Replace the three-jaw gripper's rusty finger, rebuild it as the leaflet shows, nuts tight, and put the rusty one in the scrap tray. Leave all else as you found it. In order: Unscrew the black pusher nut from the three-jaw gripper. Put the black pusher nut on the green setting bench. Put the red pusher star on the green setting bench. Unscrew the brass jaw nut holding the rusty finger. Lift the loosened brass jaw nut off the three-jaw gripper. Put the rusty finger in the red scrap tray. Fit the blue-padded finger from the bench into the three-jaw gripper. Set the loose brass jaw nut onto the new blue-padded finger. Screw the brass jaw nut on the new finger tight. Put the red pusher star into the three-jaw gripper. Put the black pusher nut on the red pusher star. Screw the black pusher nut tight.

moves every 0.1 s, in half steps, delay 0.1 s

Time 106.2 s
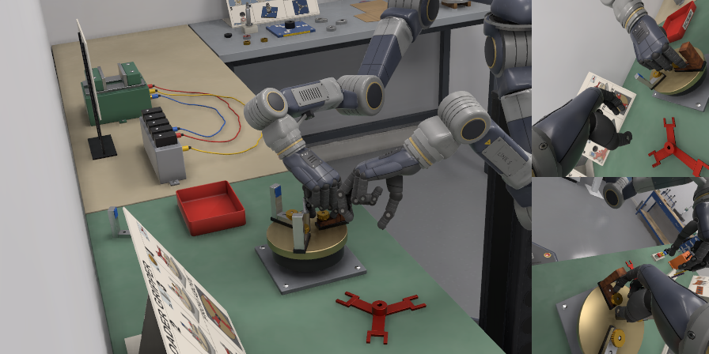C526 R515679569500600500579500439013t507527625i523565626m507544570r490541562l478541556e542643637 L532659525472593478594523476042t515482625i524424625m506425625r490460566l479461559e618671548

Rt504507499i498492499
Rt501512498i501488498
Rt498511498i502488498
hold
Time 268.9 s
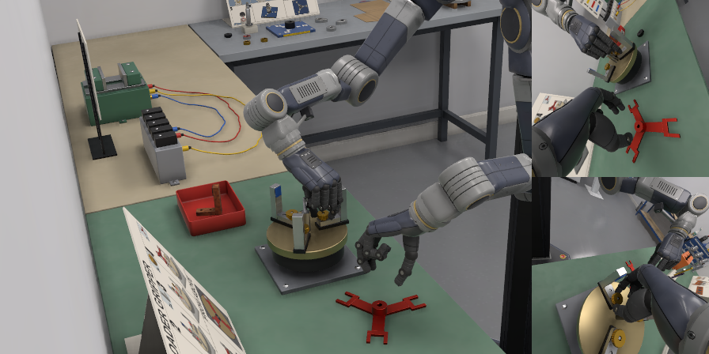C526 R515680569501600500579499439009t511529625i519562626m507544569r490541562l478541556e539636641 L539685521477596486573508432046t515484624i523423625m506423625r490459566l478461559e619663557

Rt502498500i499503500
Rt501496500i500505500
Rt498497500i502503500
Rt492499500i507501500
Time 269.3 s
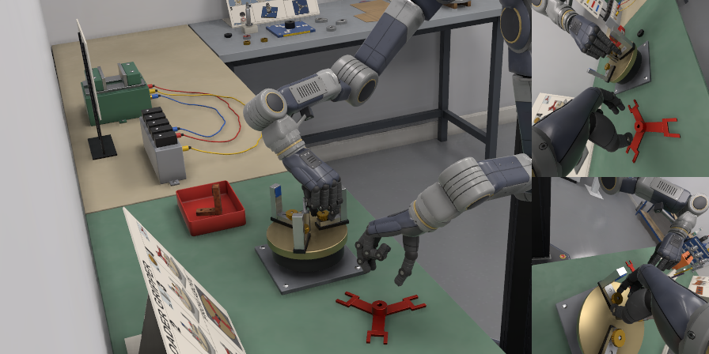C526 R515680569501600500579499439013t515527625i516566626m507544569r490541562l478541556e539636641 L539685521477596486573508432046t515484624i523423625m506423625r490459566l478461559e619663557

Rt487503500i512496500
Rt486507500i513493500
Rt492508500i508493500
Rt500509500i501492499
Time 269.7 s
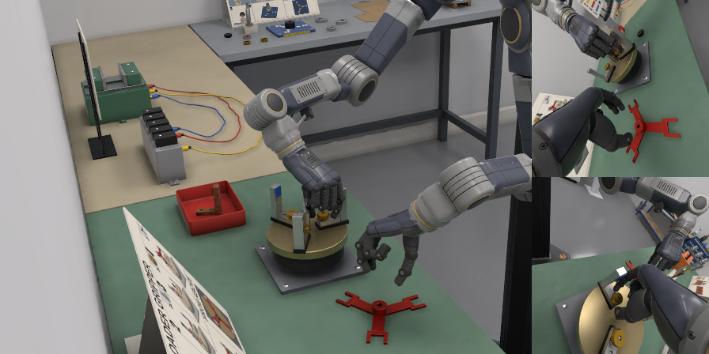C526 R515680569501600500579499439013t505527625i525565626m507544569r490541562l478541556e539636641 L539685521477596486573508432046t515484624i523423625m506423625r490459566l478461559e619663557

Rt506510499i496490498
Rt508510499i494490497
Rt508506499i495493498
Rt508505499
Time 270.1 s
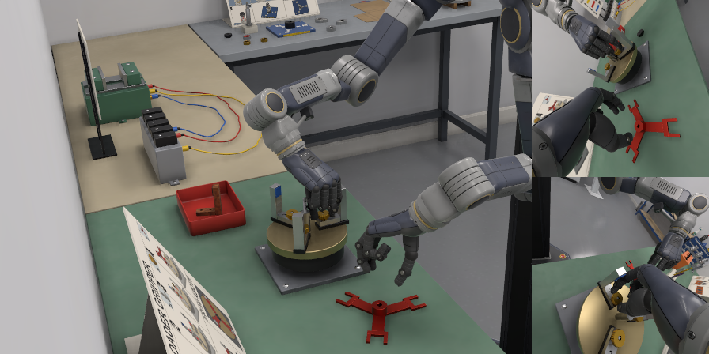C526 R515680569501600500579499439000t502536625i529557625m507544569r490541562l478541556e539636641 L539685521477596486573508432046t515484624i523423625m506423625r490459566l478461559e619663557

Rt509505499i495494497
Rt510505499i494494497
Rt511506498i494494497
Rt511507498i494493497
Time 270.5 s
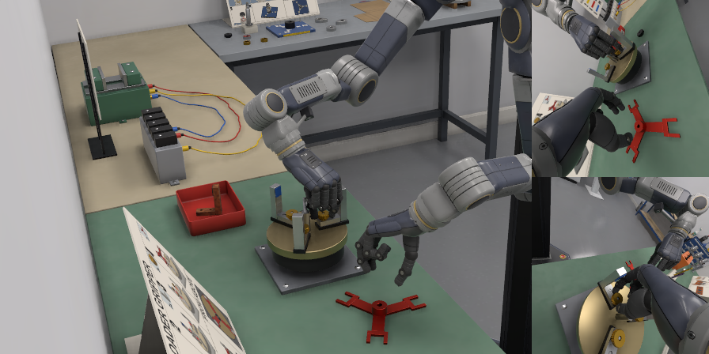C526 R515680569501600500579499439004t505533625i525560626m507544569r490541562l478541556e539636641 L539685521477596486573508432046t515484624i523423625m506423625r490459566l478461559e619663557

Rt511508497i495492497
Ri495491497
Rt508510497
Rt503499500i498502500
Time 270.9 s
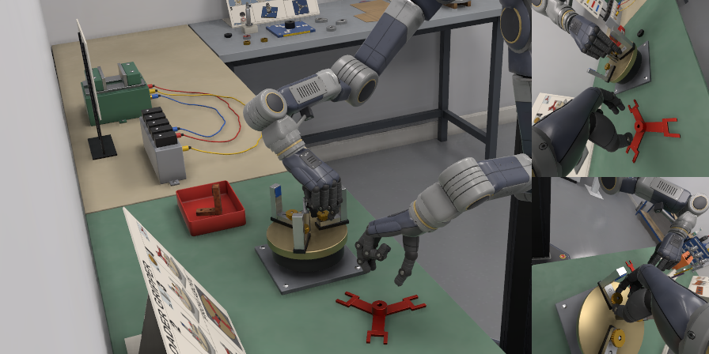C526 R515680569501600500579499439009t512529625i517563626m507544569r490541562l478541556e539636641 L539685521477596486573508432046t515484624i523423625m506423625r490459566l478461559e619663557

Rt501496500i500505500
Rt499496500
Rt494498500i505502500
Rt489501500i511498500
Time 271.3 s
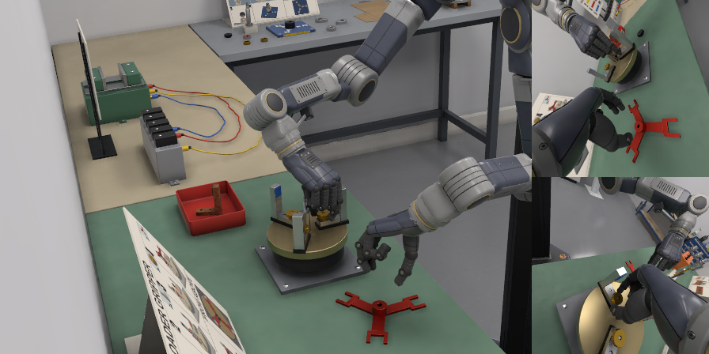C526 R515680569501600500579499439013t515527625i515566626m507544569r490541562l478541556e539636641 L539685521477596486573508432046t515484624i523423625m506423625r490459566l478461559e619663557

Rt486506500i514494500
Rt489508500i510493500
Rt496508499i503492499
Rt504510499i497491498
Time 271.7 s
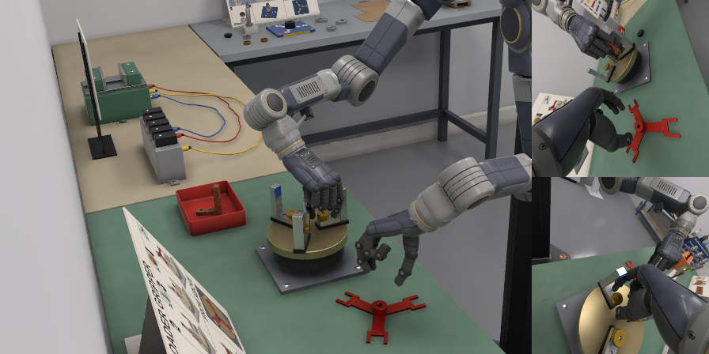C526 R515680569501600500579499439011t502528625i528564626m507544569r490541562l478541556e539636641 L539685521477596486573508432046t515484624i523423625m506423625r490459566l478461559e619663557

Rt508510498i495490497
Rt509506500i495493498
hold
Rt509504500i495494498
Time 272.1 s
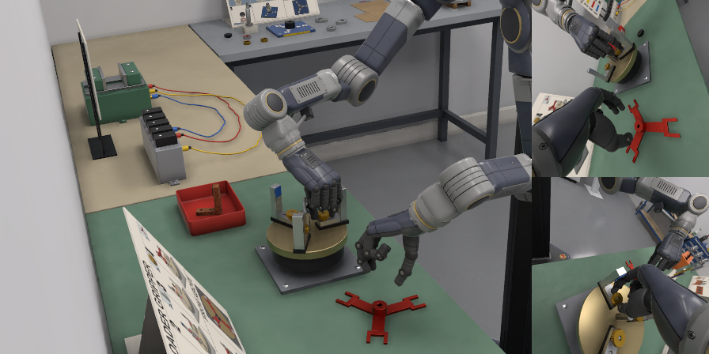C526 R515680569501600500579499439000t502536624i528558625m507544569r490541562l478541556e539636641 L539685521477596486573508432046t515484624i523423625m506423625r490459566l478461559e619663557

Rt510505499i495493497
Rt510505498i494493497
Rt511506498i494493497
Rt511507498i494493497
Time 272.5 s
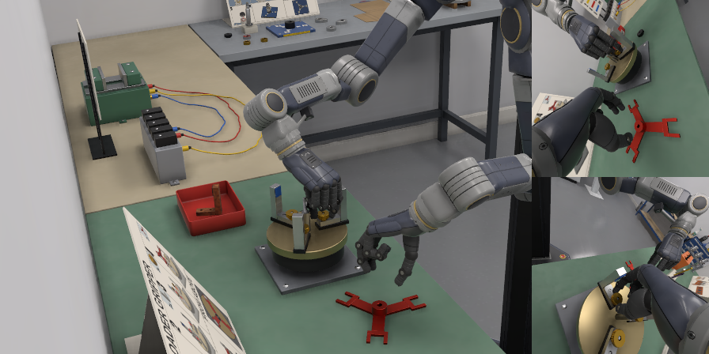C526 R515680569501600500579499439005t506532625i524560626m507544569r490541562l478541556e539636641 L539685521477596486573508432046t515484624i523423625m506423625r490459566l478461559e619663557

Rt510509497i495492497
Rt509510497
Rt503499500i497501500
Rt502496500i499503500
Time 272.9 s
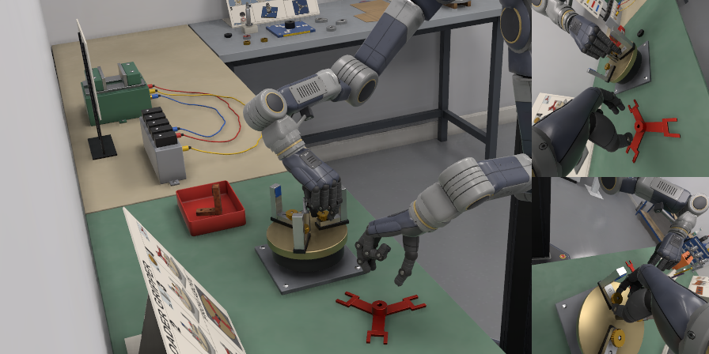C526 R515680569501600500579499439009t513529625i516563626m507544569r490541562l478541556e539636641 L539685521477596486573508432046t515484624i523423625m506423625r490459566l478461559e619663557

Rt501495500i500504500
Rt497497500i503503500
Rt491500500i508500500
Rt487505500i513496500
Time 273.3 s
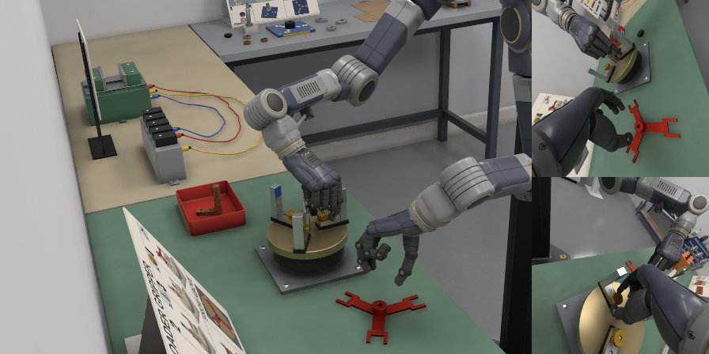C526 R515680569501600500579499439016t514525625i516567626m507544569r490541562l478541556e539636641 L539685521477596486573508432046t515484624i523423625m506423625r490459566l478461559e619663557

Rt487507500i513493500
Rt493508499i506493499
Rt501509499i499492498
Rt506511499i494490498
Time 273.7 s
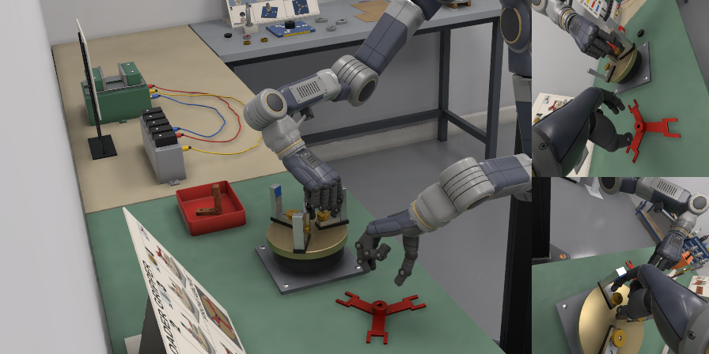C526 R515680569501600500579499439007t500531625i530561626m507544569r490541562l478541556e539636641 L539685521477596486573508432046t515484624i523423625m506423625r490459566l478461559e619663557

Rt508510499i495490498
Rt509506500i496493498
Rt509505499i496493497
Rt510505499i495494497
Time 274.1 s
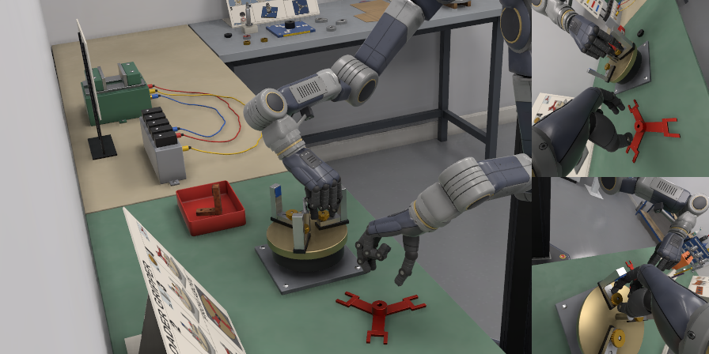C526 R515679569501600500579499439001t502535624i528558626m507544569r490541562l478541556e539636641 L539685521477596486573508432046t515484624i523423625m506423625r490459566l478461559e619663557

Rt511505499i494494497
Rt511505498i493493497
Rt512506498i494493497
Rt511508498i495492497
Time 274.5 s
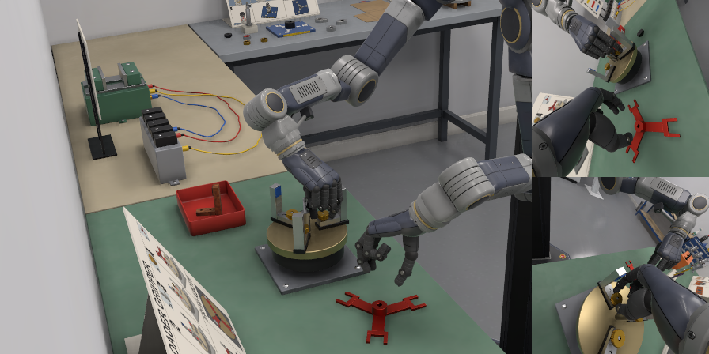C526 R515680569501600500579499439006t506532624i523561626m507544569r490541562l478541556e539636641 L539685521477596486573508432046t515484624i523423625m506423625r490459566l478461559e619663557

Rt509509497i496491497
Rt507510497
Rt503498500i499502500
Rt501495500i500505500
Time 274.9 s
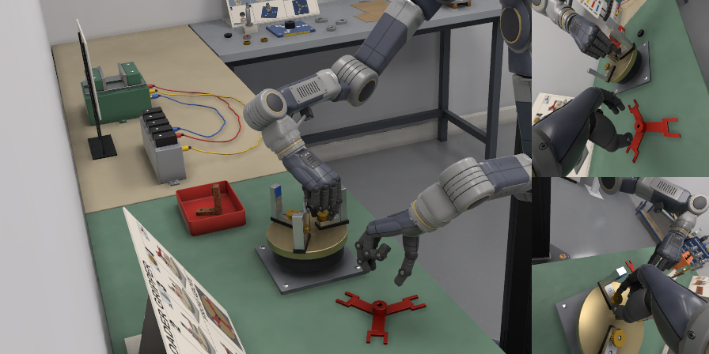C526 R515680569501600500579499439009t514529624i515563625m507544569r490541562l478541556e539636641 L539685521477596486573508432046t515484624i523423625m506423625r490459566l478461559e619663557

Rt499495500i501504500
Rt494498500i506502500
Rt488503500i511497500
Rt486507500i514494500
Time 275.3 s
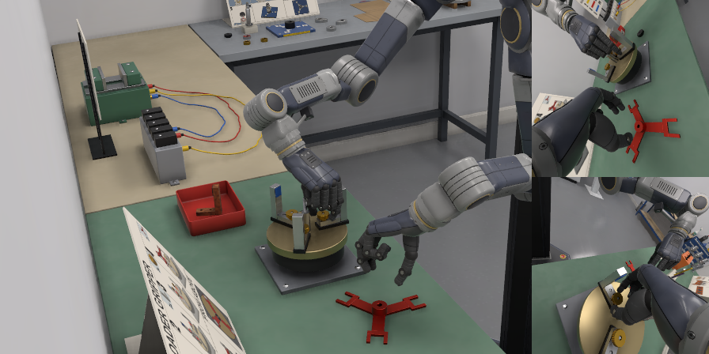C526 R515680569501600500579499439016t513525624i517567626m507544569r490541562l478541556e539636641 L539685521477596486573508432046t515484624i523423625m506423625r490459566l478461559e619663557

Rt490508500i509493500
Rt498508500i502492499
Rt505510499i496490498
Rt508510499i494489498
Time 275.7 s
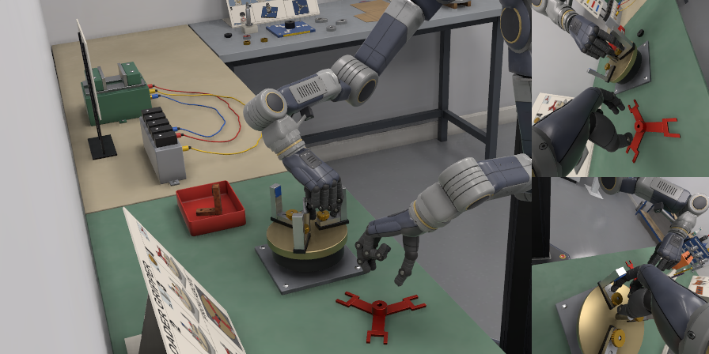C526 R515680569501600500579499439005t500533625i530560625m507544569r490541562l478541556e539636641 L539685521477596486573508432046t515484624i523423625m506423625r490459566l478461559e619663557

Rt509506499i496493498
Ri496493498
Rt509505499i495493497
Rt510505499i494494497
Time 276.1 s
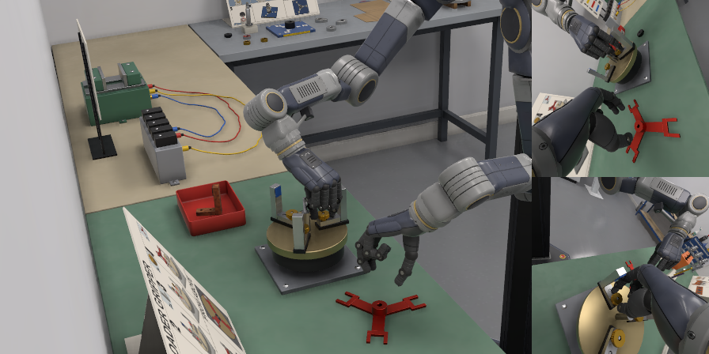C526 R515680569501600500579499439002t502535624i528558626m507544569r490541562l478541556e539636641 L539685521477596486573508432046t515484624i523423625m506423625r490459566l478461559e619663557

Rt511505499i494494497
Rt511506498i494493497
Rt512508498i495492497
Ri496491497
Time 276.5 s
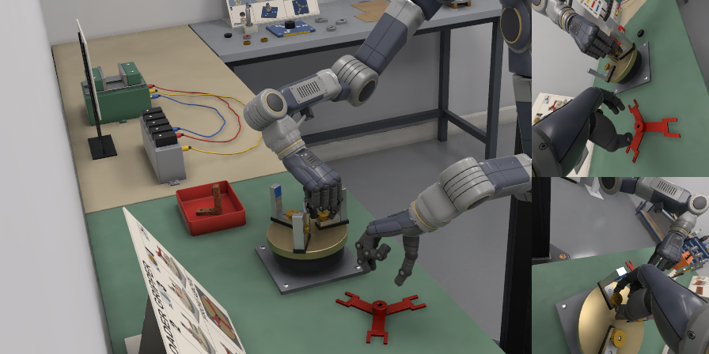C526 R515680569501600500579499439007t507531625i521562626m507544569r490541562l478541556e539636641 L539685521477596486573508432046t515484624i523423625m506423625r490459566l478461559e619663557

Rt509510497i497491497
Rt503499500i497501500
Rt502496500i499504500
Rt501495500i500504500
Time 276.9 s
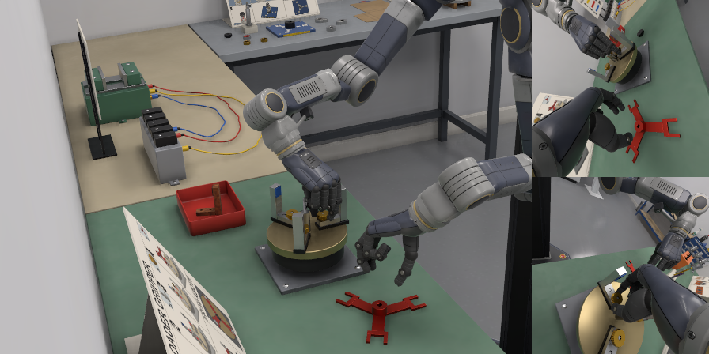C526 R515680569501600500579499439010t514529625i515564626m507544569r490541562l478541556e539636641 L539685521477596486573508432046t515484624i523423625m506423625r490459566l478461559e619663557

Rt496497499i504503499
Rt490501500i510499500
Rt486505500i513495500
Rt488507500i512493500
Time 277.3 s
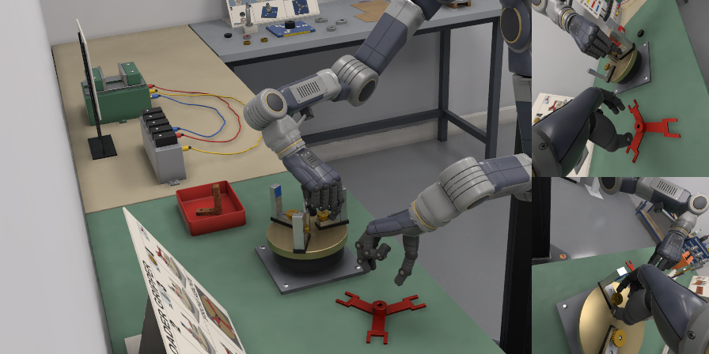C526 R515680569501600500579499439016t510525624i520567625m507544569r490541562l478541556e539636641 L539685521477596486573508432046t515484624i523423625m506423625r490459566l478461559e619663557

Rt495508499i505492499
Rt503510499i498491498
Rt507511499i495490498
Rt509507500i495492498
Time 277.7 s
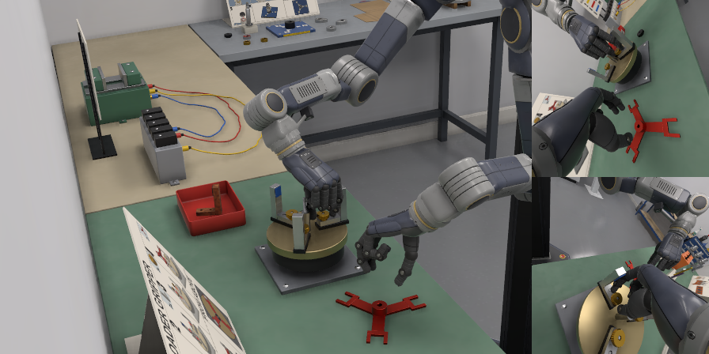C526 R515680569501600500579499439003t501534624i530558625m507544569r490541562l478541556e539636641 L539685521477596486573508432046t515484624i523423625m506423625r490459566l478461559e619663557

Ri495493498
Rt509505499
Ri495494497
Rt510506498i494494497
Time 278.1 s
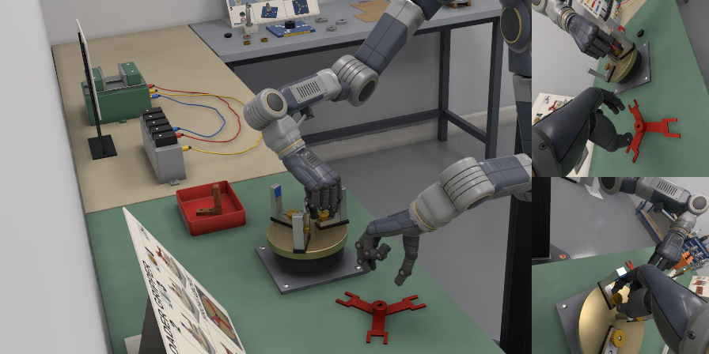C526 R515679569501600500579499439003t503534625i527558626m507544569r490541562l478541556e539636641 L539685521477596486573508432046t515484624i523423625m506423625r490459566l478461559e619663557

Rt511506498i494494497
Rt511507498i494493497
Rt511508498i495492497
Ri496491497
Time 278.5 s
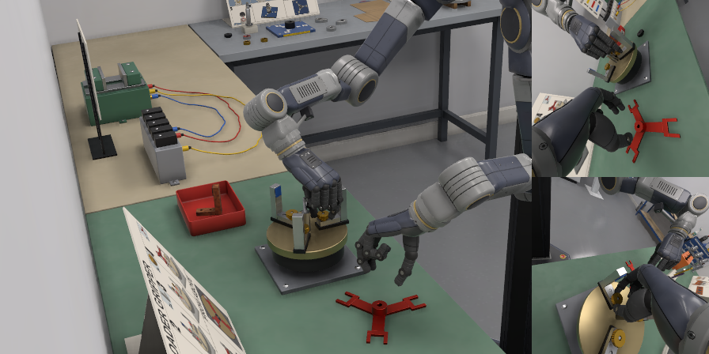C526 R515680569501600500579499439009t510530625i520562626m507544569r490541562l478541556e539636641 L539685521477596486573508432046t515484624i523423625m506423625r490459566l478461559e619663557

Rt504500500i497500500
Rt502497500i498503500
Rt501496500i499505500
Rt498497499i502503499
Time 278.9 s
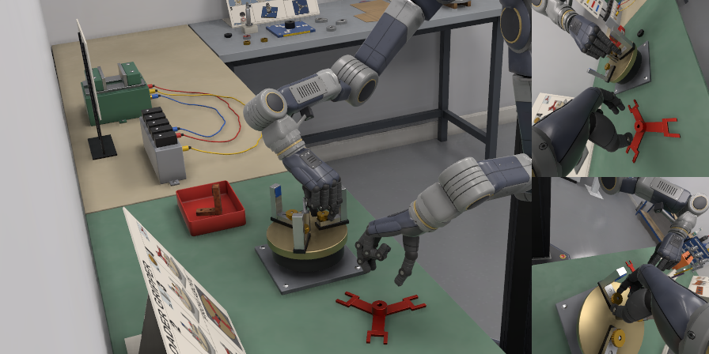C526 R515680569501600500579499439013t515527625i515565626m507544569r490541562l478541556e539636641 L539685521477596486573508432046t515484624i523423625m506423625r490459566l478461559e619663557

Rt492499500i507501500
Rt487504500i513497500
Rt486507500i513494500
Rt492508500i508492500
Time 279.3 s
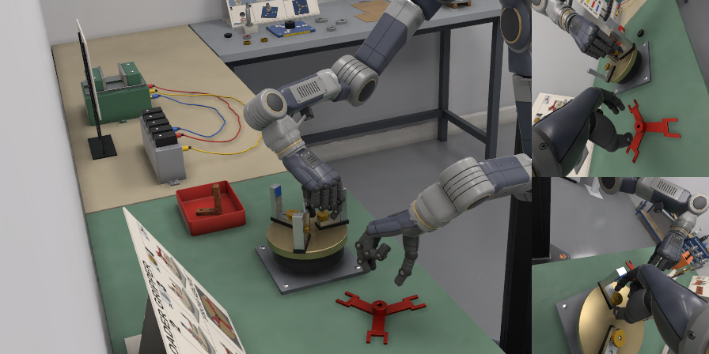C526 R515680569501600500579499439013t505527625i525566626m507544569r490541562l478541556e539636641 L539685521477596486573508432046t515484624i523423625m506423625r490459566l478461559e619663557

Rt500509499i501491499
Rt506510499i496490498
Rt508510498i494490497
Rt508505500i495493498
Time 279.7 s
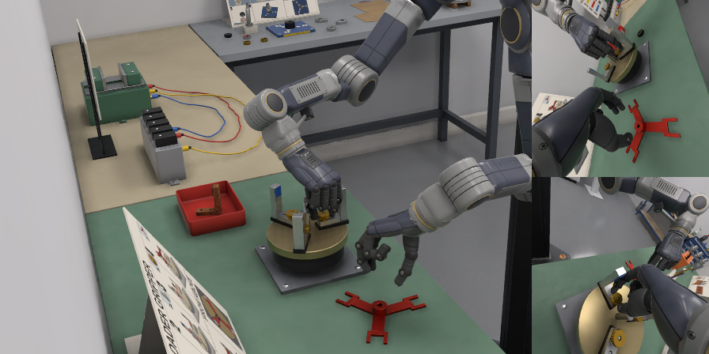C526 R515680569501600500579499439000t502535624i529557625m507544569r490541562l478541556e539636641 L539685521477596486573508432046t515484624i523423625m506423625r490459566l478461559e619663557

Rt508505500i495494498
Rt509504499i495494497
Rt510505498i494494497
Rt511506498i494494497
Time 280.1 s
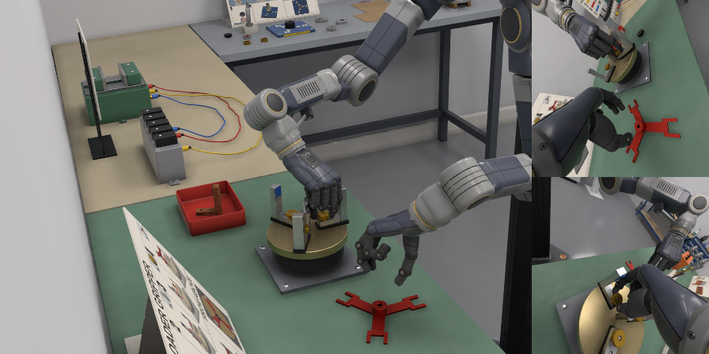C526 R515680569501600500579499439004t504533625i525559625m507544569r490541562l478541556e539636641 L539685521477596486573508432046t515484624i523423625m506423625r490459566l478461559e619663557

Rt511507498i494493497
Rt510508498i495492497
Rt509509497i496491497
Rt508510497
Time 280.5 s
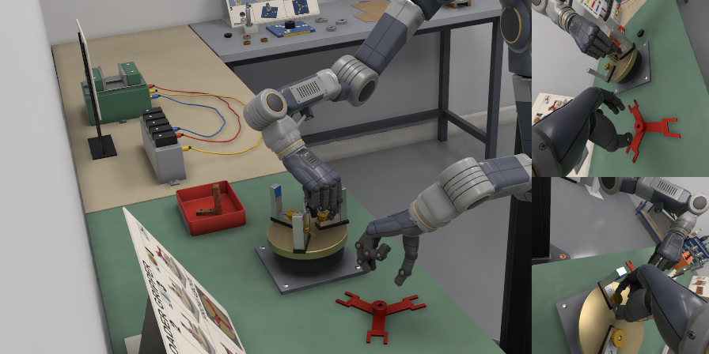C526 R515680569501600500579499439009t511530625i518563625m507544569r490541562l478541556e539636641 L539685521477596486573508432046t515484624i523423625m506423625r490459566l478461559e619663557

Rt503498500i498502500
Rt501496500i499505500
Rt500496500i501505500
Rt495498500i506502500
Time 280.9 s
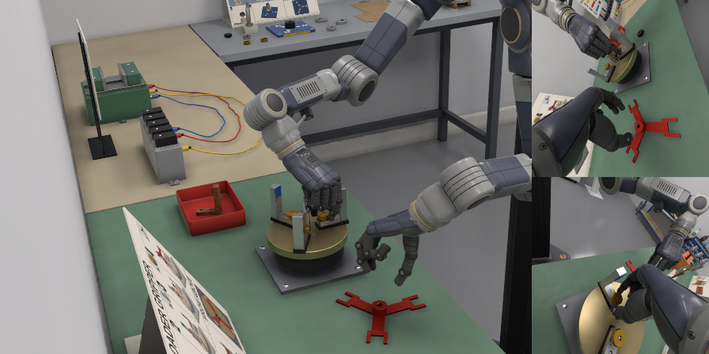C526 R515680569501600500579499439014t515527625i515566625m507544569r490541562l478541556e539636641 L539685521477596486573508432046t515484624i523423625m506423625r490459566l478461559e619663557

Rt489502500i511498500
Rt486506500i513494500
Rt489508500i510492500
Rt496508499i503492499
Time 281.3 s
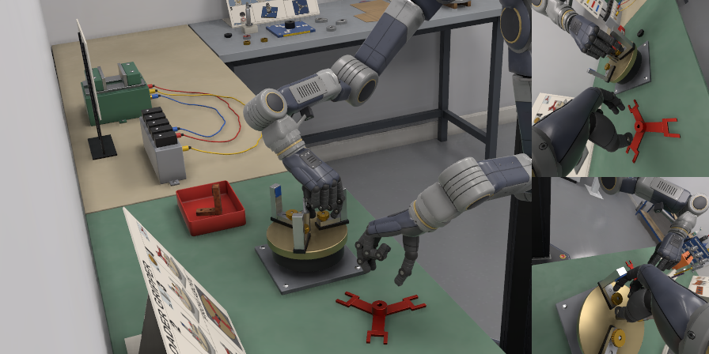C526 R515680569501600500579499439011t502529625i528564626m507544569r490541562l478541556e539636641 L539685521477596486573508432046t515484624i523423625m506423625r490459566l478461559e619663557

Rt504509499i497491498
Rt507510499i494490498
Rt509506500i495492498
R501500504t509505500i496493498
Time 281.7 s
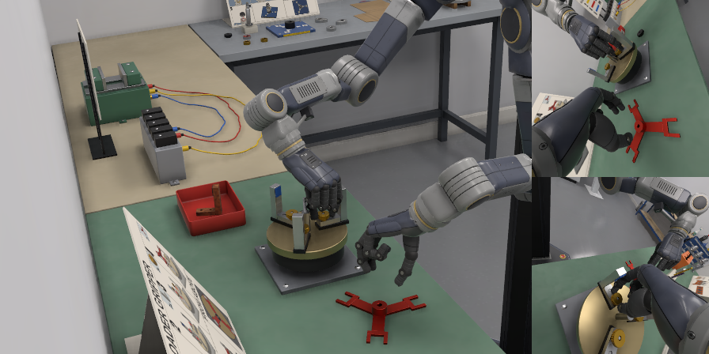C526 R515680569501600500579499439001t501536624i528558626m507544569r490541562l478541556e539636641 L539685521477596486573508432046t515484624i523423625m506423625r490459566l478461559e619663557

Ri495493497
Rt510505499i495494497
Rt510505498i494493497
Rt511506498i494493497
